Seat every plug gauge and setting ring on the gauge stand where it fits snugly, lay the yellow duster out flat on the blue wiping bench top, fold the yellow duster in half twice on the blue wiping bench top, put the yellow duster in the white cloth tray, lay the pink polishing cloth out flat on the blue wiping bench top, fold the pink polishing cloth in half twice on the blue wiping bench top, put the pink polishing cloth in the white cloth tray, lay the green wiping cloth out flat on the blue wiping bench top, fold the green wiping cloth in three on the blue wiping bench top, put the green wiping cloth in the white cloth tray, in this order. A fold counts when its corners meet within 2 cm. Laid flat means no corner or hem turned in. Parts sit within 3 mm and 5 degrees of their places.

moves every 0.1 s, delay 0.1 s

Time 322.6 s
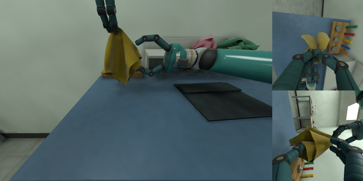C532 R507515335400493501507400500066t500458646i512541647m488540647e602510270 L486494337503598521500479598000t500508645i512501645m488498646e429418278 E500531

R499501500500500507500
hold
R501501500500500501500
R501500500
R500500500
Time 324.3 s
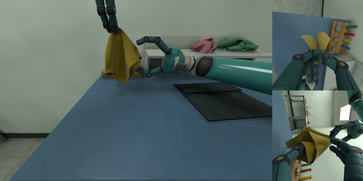C532 R507514335401485500515401500064t500459646i512540647m488540647e598515269 L486494337503598521500479598000t500508645i512501645m488498646e429418278 E500531

R502494501t500505500i500495500m500495500
R501494501t500505500i500495500m500495500
R500494501t500505500i500495500m500495500
R500495501t500505500i500495500m500495500
R501495501t500505500i500494500m500495500
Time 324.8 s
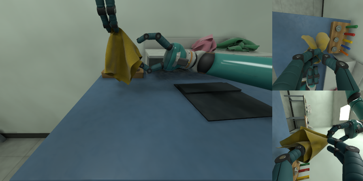C532 R507511336401485500515401500049t500466646i512533647m488532647e599513269 L486494337503598521500479598000t500508645i512501645m488498646e429418278 E500531

R501494500t500506500i500494500m500495500
R500494500t500506500i500494500m500495500
R500495501t500506500i500494500m500495500
R500495501t500506500i500494500m500495500
R500495501t500506500i500494500m500495500
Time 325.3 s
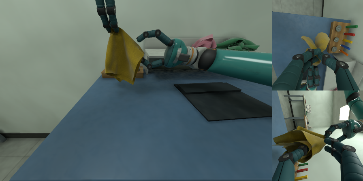C532 R507508336401485500515401500031t500476646i512524647m488525647e600512270 L486494337503598521500479598000t500508645i512501645m488498646e429418278 E500531

R500496501t500506500i500494500m500495500
Rt500506500i500494500m500495500
Rt500506500i500494500m500495500
R500500500t500506500i500494500m500495500
Rt500506500i500494500m500495500
